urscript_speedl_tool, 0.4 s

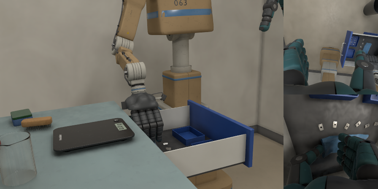R -9 411 928, 9 96 -25, 31 -27 -91, 44, tips 0 -36 180, 43 33 183, 14 33 183, -14 33 183, -43 33 183. L 482 -2 873, 4 100 -3, -89 2 -45, 156, tips 0 97 180, 43 -93 183, 14 -93 183, -14 -93 183, -43 -93 183. Camera 1144, -1 25 97, 100 6 0

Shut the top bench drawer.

speedl(in_tool([0.008, -0.008, -0.063, 0.14, -0.01, 0.00]), a=5) # right
rq_move(180) # right
set_thumb([0.000, 0.000, 0.000]) # right
set_index([0.000, 0.000, 0.000]) # right
set_middle([0.000, 0.000, 0.000]) # right
set_ring([0.000, 0.000, 0.000]) # right
set_little([0.000, 0.000, 0.000]) # right
speedl(in_tool([0.001, 0.000, 0.000, 0.00, 0.00, 0.00]), a=5) # left
rq_move(0) # left
set_thumb([0.000, 0.000, 0.000]) # left
set_index([0.000, 0.000, 0.000]) # left
set_middle([0.000, 0.000, 0.000]) # left
set_ring([0.000, 0.000, 0.000]) # left
set_little([0.000, 0.000, 0.000]) # left
